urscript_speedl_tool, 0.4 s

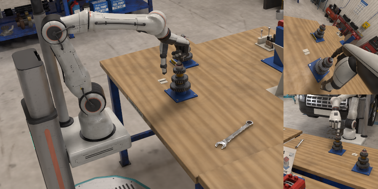R 71 808 1655, -1 100 0, 65 0 76, 78, tips 21 0 177, 23 138 177, 9 62 105, -14 57 93, -30 55 85. Base. Camera 998, -5 50 86, 100 10 0

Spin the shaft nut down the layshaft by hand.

speedl(in_tool([-0.023, -0.043, 0.000, 0.00, 0.00, 0.00]), a=5)
rq_move(113)
set_thumb([0.000, 0.000, 0.000])
set_index([-0.004, -0.010, 0.002])
set_middle([0.000, 0.000, 0.000])
set_ring([0.000, 0.000, 0.000])
set_little([0.000, 0.000, 0.000])
set_base([0.000, 0.000, 0.000])
